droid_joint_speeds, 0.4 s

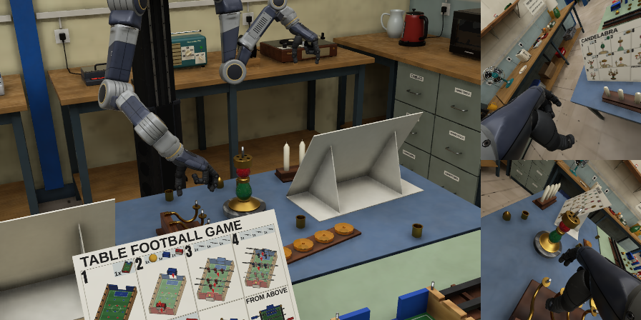R joints 60 26 -48 65 56 -80 -88, 450 -291 132, 0 0 -100, 42 91 0, 78, tips 15 0 124, 24 93 126, 6 93 125, -10 40 66, -21 39 60. L joints -10 11 67 134 9 -106 -27, 303 400 367, 1 0 -100, -88 -47 0, 43, tips 15 -7 124, 15 -87 126, 6 -44 74, -10 -40 66, -21 -39 60. Torso joints 835. Base. Camera 1548 -1180 811, -66 64 -39, 71 71 -3

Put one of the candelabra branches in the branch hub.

[0.02, -0.04, 0.00, -0.04, -0.01, 0.03, -0.08, 0.21, 0.000, 0.010, 0.000, 0.000, -0.007, 0.000, 0.000, -0.009, 0.000, 0.000, 0.000, 0.000, 0.000, 0.000, 0.000, 0.00, 0.00, 0.00, 0.00, 0.00, 0.00, 0.00, 0.55, 0.000, 0.000, 0.000, 0.000, 0.000, 0.000, 0.000, 0.000, 0.000, 0.000, 0.000, 0.000, 0.000, 0.000, 0.000, 0.000, 0.000, 0.000, 0.000]
